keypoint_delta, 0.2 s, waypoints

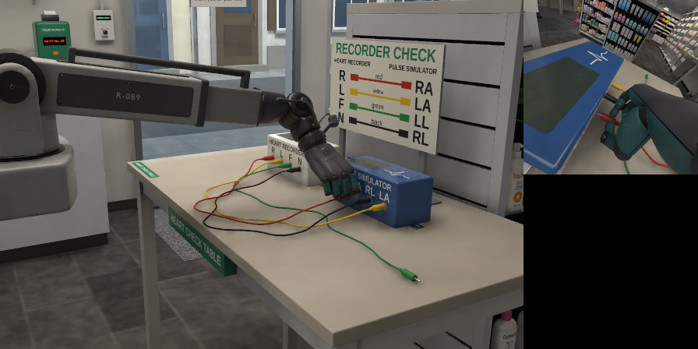R 184 399 1211, 23 97 12, 47 0 -88, 0, tips 18 36 104, 19 59 104, 7 33 77, -8 29 69, -17 31 61. Base. Camera 1270, 0 27 96, 100 0 0

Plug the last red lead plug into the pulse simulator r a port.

R500501501t500506496i500493496m500500500r500500499l501500501
